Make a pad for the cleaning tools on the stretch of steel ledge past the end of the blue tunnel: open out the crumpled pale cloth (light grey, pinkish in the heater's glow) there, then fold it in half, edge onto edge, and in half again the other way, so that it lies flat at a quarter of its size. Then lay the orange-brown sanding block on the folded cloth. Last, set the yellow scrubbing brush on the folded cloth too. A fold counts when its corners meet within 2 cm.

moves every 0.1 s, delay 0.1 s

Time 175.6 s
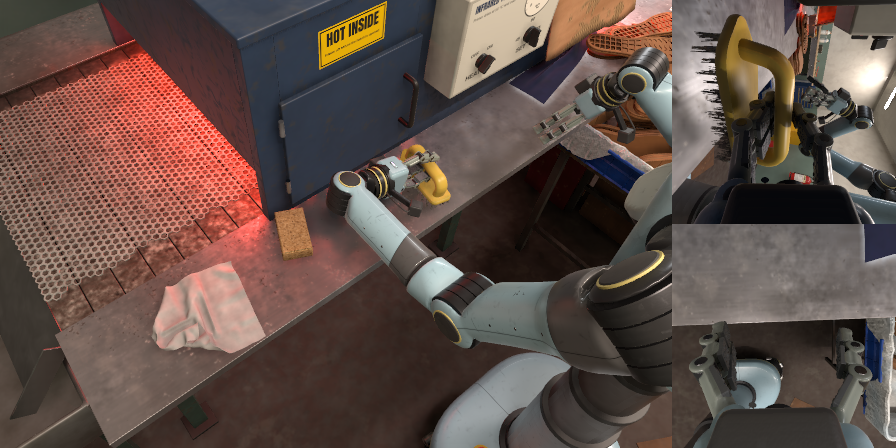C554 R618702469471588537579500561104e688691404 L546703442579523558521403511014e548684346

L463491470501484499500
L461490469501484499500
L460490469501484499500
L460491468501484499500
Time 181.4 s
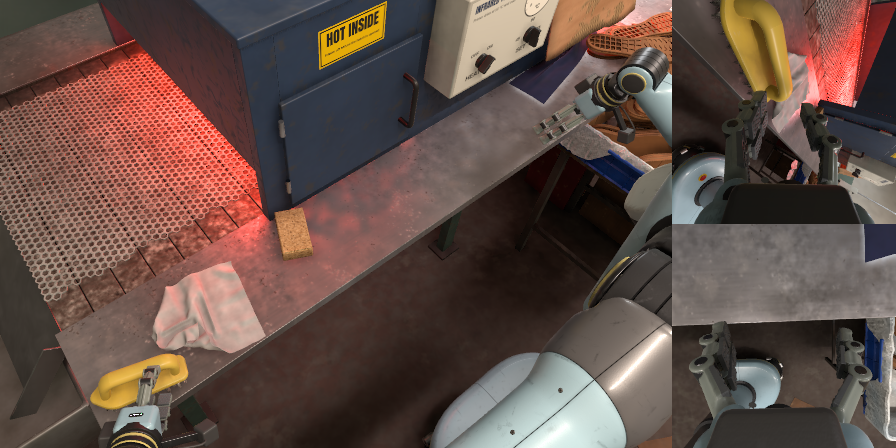C554 R618702469471588537579500561104e688691404 L427703326487562578500422562038e506641259

L524499521482506501500
L524500521482506501500
L523502522482506501500
L522505522482506501500
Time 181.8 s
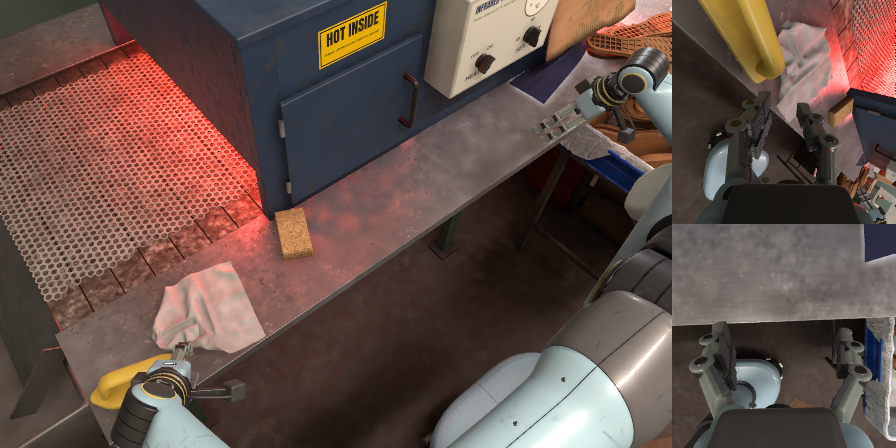C554 R618702469471588537579500561104e688691404 L438704335492580559509442581030e504632257

L520508522482506502500
L519509523482506502500
L519510525482506502500
L520512525482506503497
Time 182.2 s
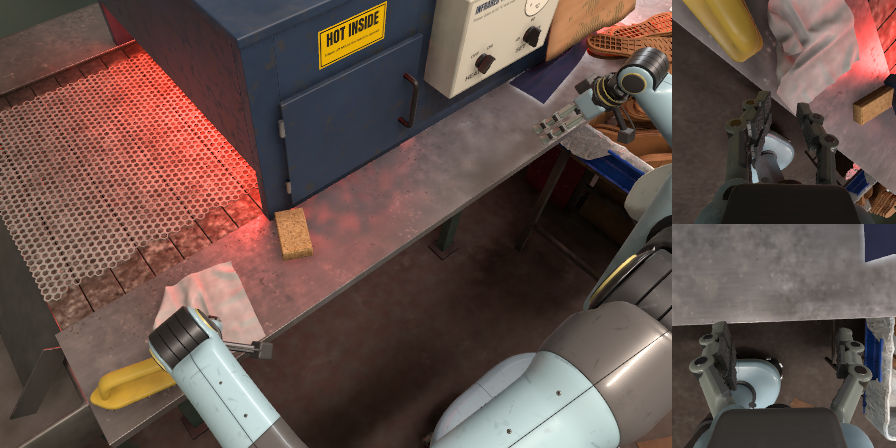C554 R618702469471588537579500561104e688691404 L447706344493593536518465592030e506649266

L522518526482505503500
L523522527482504502500
L519520523486503501500
L514515515490503501500
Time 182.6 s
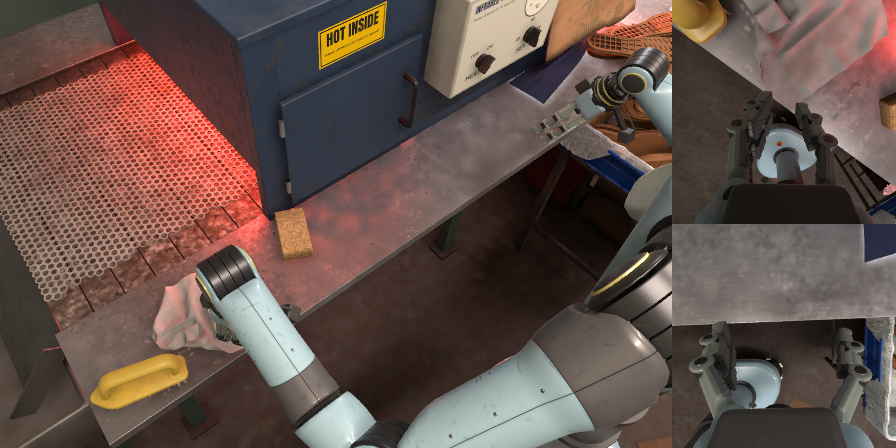C554 R618702469471588537579500561104e688691404 L455713355490599512526491596027e512670289

L508509506
hold
hold
hold
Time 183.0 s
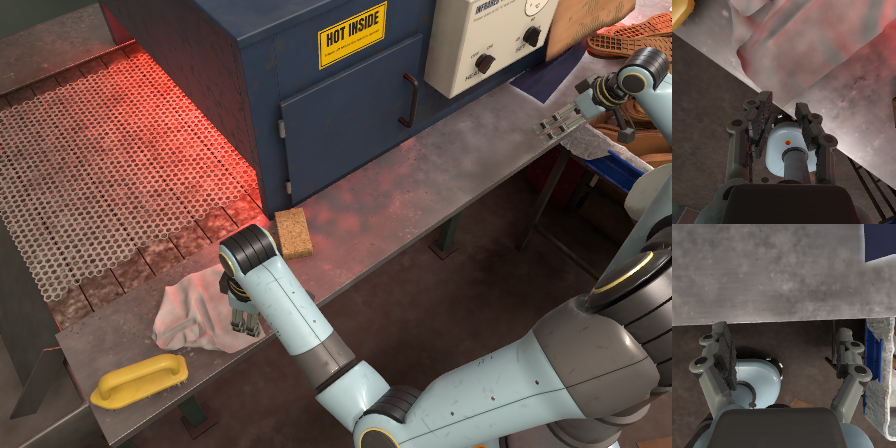C554 R618702469471588537579500561104e688691404 L459717359489599503528500596027e516676298

L500503500
L500508500500499500503
L500515499500499500503
L500519498499499500497
